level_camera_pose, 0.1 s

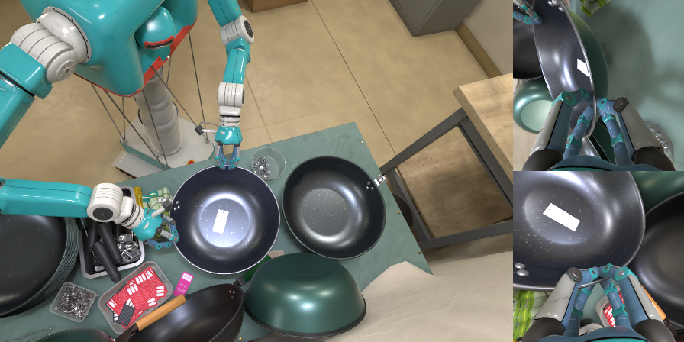R -115 857 136, 67 70 -26, -45 10 -89, 0, tips 0 -5 122, 6 0 122, 0 9 122, -12 0 122. L 23 856 362, 0 67 -74, -70 52 48, 3, tips 0 3 122, 15 0 122, 0 -13 122, -7 0 123. Camera 987, 12 92 37, 99 -13 0
R471714284567570474455510411000t500500500i500500500m500500500r500500500 L506714340500567426430552548003t500500500i500500500m500500500r500500500

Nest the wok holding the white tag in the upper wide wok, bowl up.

R473710284568569475456511411000t499527476i467500467m497463463r538500465 L507709341500566425430554547000t500473476i465500471m500536468r538500460
